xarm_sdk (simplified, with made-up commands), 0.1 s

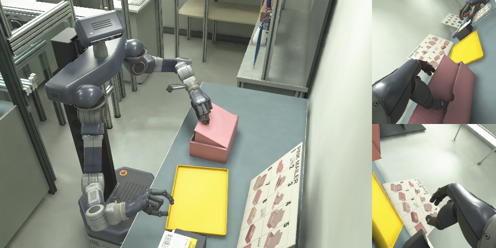R 504 -483 979, 91 17 -37, 24 51 83, 33, tips 15 22 124, 23 71 125, 6 71 125, -10 40 66, -21 39 60. L 491 12 976, 41 -31 -86, -49 72 -49, 76, tips 17 -1 124, 23 -94 125, 6 -92 125, -10 -40 66, -21 -39 60. Base. Camera 785 -1152 1954, -23 73 -64, 95 31 0
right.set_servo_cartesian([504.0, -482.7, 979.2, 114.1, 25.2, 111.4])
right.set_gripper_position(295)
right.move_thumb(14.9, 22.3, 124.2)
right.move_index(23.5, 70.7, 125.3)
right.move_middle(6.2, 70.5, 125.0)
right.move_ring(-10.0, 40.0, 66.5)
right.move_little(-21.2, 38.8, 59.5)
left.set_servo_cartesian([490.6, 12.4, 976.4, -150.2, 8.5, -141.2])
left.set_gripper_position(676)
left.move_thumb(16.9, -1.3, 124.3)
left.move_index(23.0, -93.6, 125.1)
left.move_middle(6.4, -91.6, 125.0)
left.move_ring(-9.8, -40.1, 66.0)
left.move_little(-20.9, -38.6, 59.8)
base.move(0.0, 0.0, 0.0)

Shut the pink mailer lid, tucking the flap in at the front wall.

right.set_servo_cartesian([513.2, -533.2, 979.0, 114.7, 22.9, 109.1])
right.set_gripper_position(291)
right.move_thumb(15.1, 22.8, 124.0)
right.move_index(23.5, 71.3, 124.8)
right.move_middle(6.2, 70.7, 125.1)
right.move_ring(-10.0, 40.1, 66.2)
right.move_little(-20.9, 38.7, 59.6)
left.set_servo_cartesian([492.4, 12.3, 974.5, -150.7, 8.8, -141.3])
left.set_gripper_position(543)
left.move_thumb(11.9, -7.0, 124.3)
left.move_index(24.0, -89.6, 125.9)
left.move_middle(6.3, -92.3, 125.3)
left.move_ring(-9.9, -40.2, 66.5)
left.move_little(-20.6, -38.6, 59.8)
base.move(0.0, -0.2, 0.0)
